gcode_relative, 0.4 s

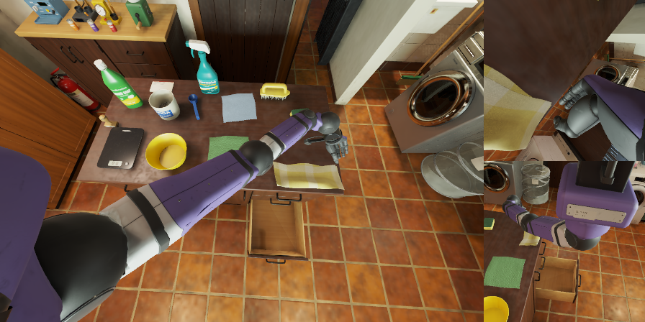R 602 350 644, 47 -65 -59, 38 76 -53, 24, tips 15 28 122, 21 67 123, 4 67 123, -13 68 120, -28 70 108. Base. Camera 197 56 1308, -2 36 -93, 100 6 0

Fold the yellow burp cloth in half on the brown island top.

G91 G1 X-40.5 Y7.6 Z26.6 A13.3 B1.9 C-3.5 S24.3
M100 (little) -0.6 0.9 0.0
